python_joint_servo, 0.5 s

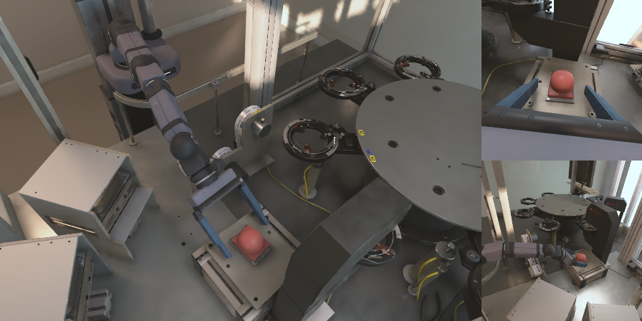R joints 11 76 25 -150 -28 -37, 871 -94 117, 81 8 -58, 10 -100 0, 120. Torso joints 751. Camera 1142 -341 869, -49 40 -77, 62 79 2
arm.servo_j([0.195, 1.332, 0.443, -2.614, -0.491, -0.648])
arm.gripper.move(0.120)
torso.move(0.751)

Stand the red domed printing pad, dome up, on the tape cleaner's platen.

arm.servo_j([0.194, 1.314, 0.481, -2.597, -0.471, -0.667])
arm.gripper.move(0.054)
